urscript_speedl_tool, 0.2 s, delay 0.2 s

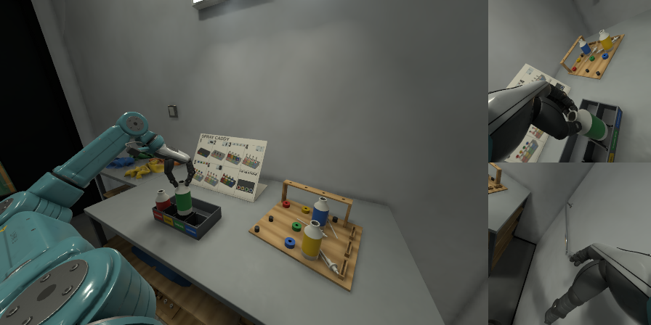R 405 140 -315, 0 100 0, 82 0 57, 96, tips 15 -12 123, 21 106 124, 4 106 125. L -212 263 502, 0 100 0, -89 0 -46, 17, tips 15 -29 124, 24 -61 125, 6 -61 125. Base. Head 55 21. Camera 452, 0 35 94, 100 0 0

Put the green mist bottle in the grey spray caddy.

speedl(in_tool([0.000, 0.000, 0.000, 0.00, 0.00, 0.00]), a=5) # right
rq_move(0) # right
set_thumb([0.000, 0.000, 0.000]) # right
set_index([0.000, 0.000, 0.000]) # right
set_middle([0.000, 0.000, 0.000]) # right
speedl(in_tool([0.000, 0.000, 0.000, 0.00, 0.00, 0.00]), a=5) # left
rq_move(249) # left
set_thumb([-0.002, 0.007, 0.000]) # left
set_index([0.000, 0.000, 0.000]) # left
set_middle([0.001, -0.006, 0.004]) # left
set_base([0.000, 0.000, 0.00])
set_head([0.00, 0.00])
